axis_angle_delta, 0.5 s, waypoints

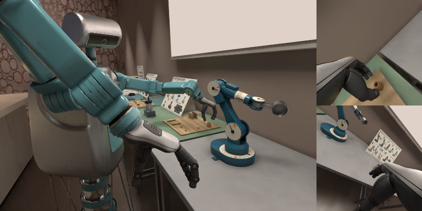R 346 -434 1023, 0 0 -100, 100 0 0, 96, tips 15 -12 123, 21 106 124, 4 106 125. L 620 293 913, 0 0 -100, -95 -33 0, 40, tips 15 -19 124, 21 -74 126, 4 -75 126. Base. Camera 359 -775 1264, -3 97 -23, 100 2 -7

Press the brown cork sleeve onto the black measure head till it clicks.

right position: 0.0 0.0 0.0
left position: 0.0 -0.1 -3.1; rotation: 0.42 0.33 -0.84 0.3; gripper: 3.0; thumb: 0.0 -0.5 0.0; index: 0.0 0.5 0.0; middle: 0.0 0.6 0.0
base: 0.0 0.1 0.0
